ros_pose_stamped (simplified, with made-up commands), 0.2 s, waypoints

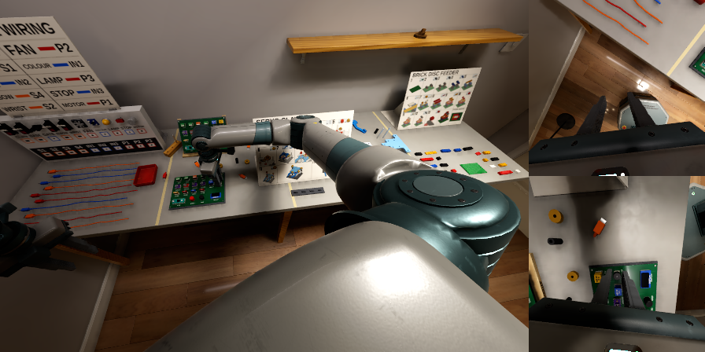R 603 -112 31, 0 0 -100, -79 61 0, 24. L 504 355 126, 0 0 -100, 27 -96 0, 50. Base. Head -33 54. Camera 117 -38 694, 49 -32 -81, -55 -84 0
right_pose: {position: {x: 0.6035, y: -0.1125, z: 0.0312}, orientation: {x: 0.442, y: -0.897, z: 0.001, w: 0.001}}
right_gripper: {position: 0.0236}
left_pose: {position: {x: 0.5044, y: 0.3551, z: 0.1264}, orientation: {x: -0.991, y: -0.134, z: -0.002, w: 0.001}}
left_gripper: {position: 0.0499}
base: {forward: 0.0000, left: 0.0000, turn_left: 0.000}
head: {pan: -0.577, tilt: 0.942}

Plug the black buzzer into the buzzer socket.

right_pose: {position: {x: 0.6045, y: -0.1117, z: 0.0472}, orientation: {x: 0.442, y: -0.897, z: 0.001, w: 0.002}}
left_pose: {position: {x: 0.5045, y: 0.3551, z: 0.1262}, orientation: {x: -0.991, y: -0.134, z: -0.001, w: 0.001}}
base: {forward: -0.0002, left: 0.0000, turn_left: 0.000}
